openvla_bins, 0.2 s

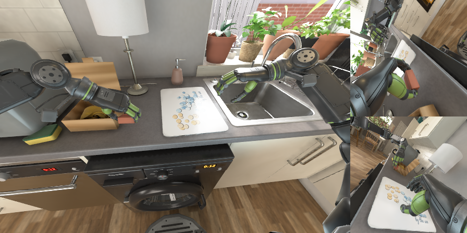R 200 -79 449, -46 62 63, -88 -41 -24, 51, tips 15 14 124, 21 80 125, 4 80 125, -13 80 121, -28 83 109. L -184 6 443, 5 49 87, -100 0 5, 58, tips 16 -10 125, 23 -83 125, 6 -83 126, -10 -42 56, -22 -42 51. Base. Head -6 42. Camera 386, 0 -74 -67

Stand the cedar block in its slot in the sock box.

128 128 128 128 128 128 135 128 128 128 128 128 128 128 128 128 128 128 128 128 128 128 131 123 128 113 110 116 116 128 128 128 128 128 128 128 128 128 128 128 128 128 128 128 128 128 128 128 128
